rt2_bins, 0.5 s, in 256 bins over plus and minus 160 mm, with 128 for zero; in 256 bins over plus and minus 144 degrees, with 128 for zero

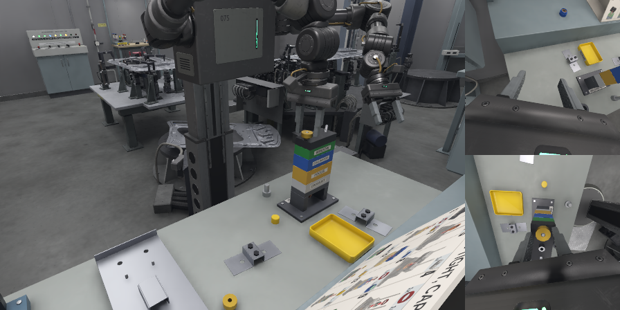R 532 -114 256, 0 0 -100, -97 -25 0, 38. L 582 235 217, 62 -36 -70, -50 -86 0, 66. Base. Camera 953 -681 528, -71 54 -45, 61 79 -2

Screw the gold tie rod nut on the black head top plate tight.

0 128 127 128 128 128 182 166 128 128 128 128 128 128 102 128 128 128
